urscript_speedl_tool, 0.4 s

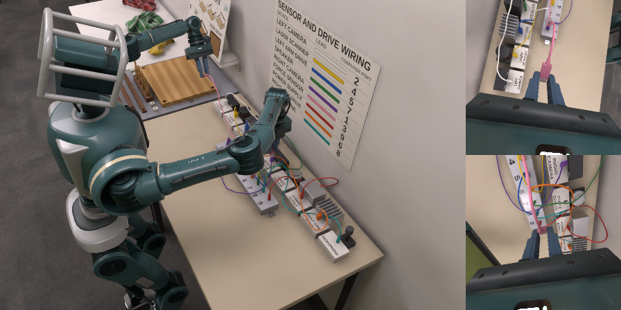R 133 934 995, -1 100 -5, 89 3 45, 16. L -125 921 1452, 22 84 -50, -90 -2 -44, 16. Base. Camera 1167, 0 70 72, 100 0 0

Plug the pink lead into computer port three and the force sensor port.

speedl(in_tool([0.266, -0.002, 0.113, 0.00, 1.02, -0.03]), a=5) # right
rq_move(254) # right
speedl(in_tool([0.091, -0.063, 0.150, -0.01, 0.67, 0.00]), a=5) # left
rq_move(255) # left
set_base([0.000, 0.000, 0.000])
